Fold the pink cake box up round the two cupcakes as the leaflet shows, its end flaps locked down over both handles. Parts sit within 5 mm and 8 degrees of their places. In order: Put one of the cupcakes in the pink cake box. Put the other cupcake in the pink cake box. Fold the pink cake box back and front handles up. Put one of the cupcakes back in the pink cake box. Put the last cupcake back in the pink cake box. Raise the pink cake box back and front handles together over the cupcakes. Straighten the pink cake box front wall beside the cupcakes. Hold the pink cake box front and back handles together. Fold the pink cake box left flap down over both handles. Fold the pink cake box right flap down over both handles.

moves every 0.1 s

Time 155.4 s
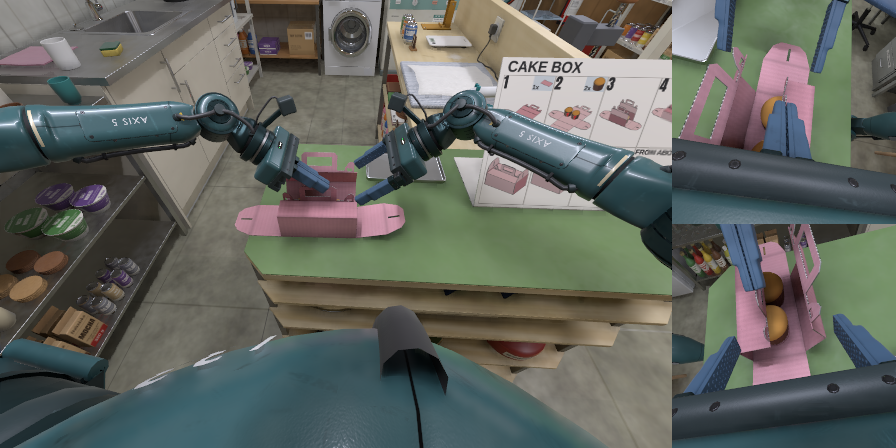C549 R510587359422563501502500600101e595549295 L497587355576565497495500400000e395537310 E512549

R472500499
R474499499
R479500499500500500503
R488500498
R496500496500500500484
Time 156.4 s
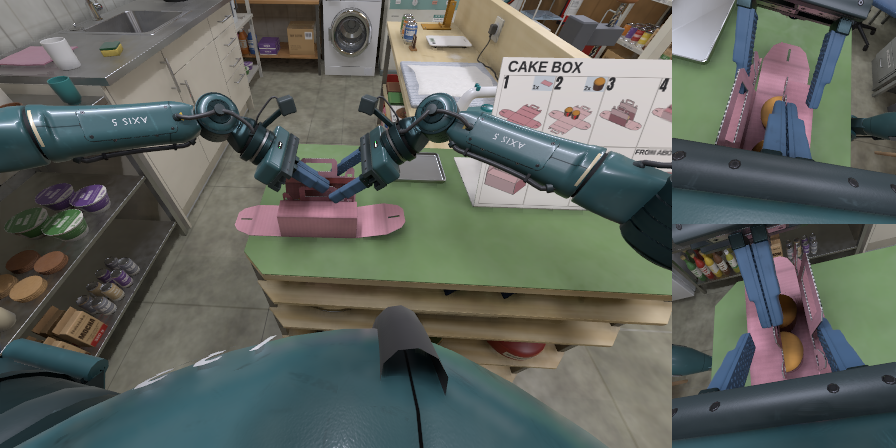C549 R500586355423563501502500600063e590549298 L497587355576565497495500400000e395537310 E512549

R501501496
R501501498
hold
hold
hold
R500502499500500500488
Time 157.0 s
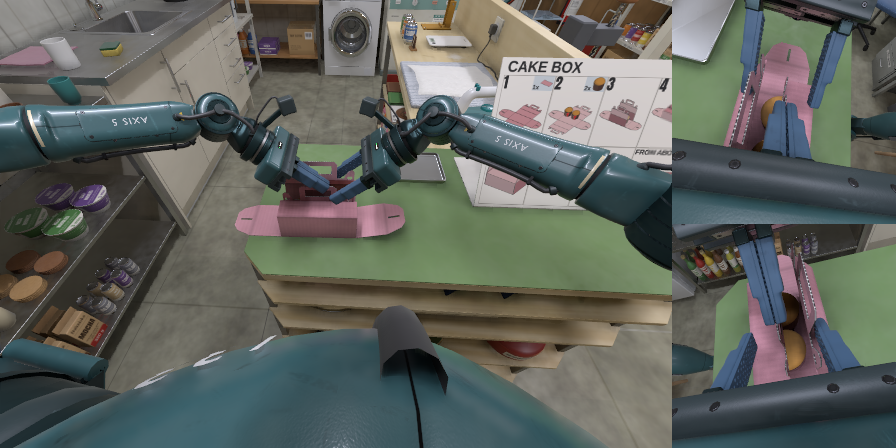C549 R500586354423563502502500600063e591549297 L497587355576565497495500400000e395537310 E512549

R500503498500500500475
R500505498
R500506499500500500478
R500507499
R500508499500500500488
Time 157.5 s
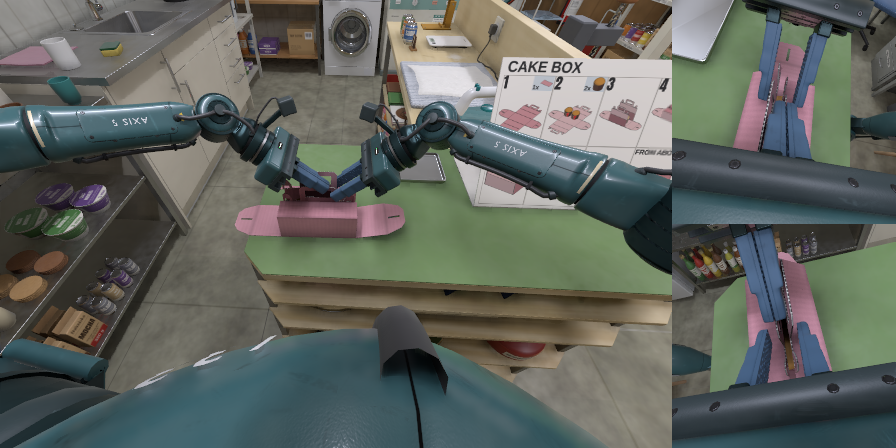C549 R500589354422563502502500600029e592550297 L497587354576565496495500400000e395538310 E512549

R500510498
R499512497499499499496
R500509499e499500501
R499507499
R500504500
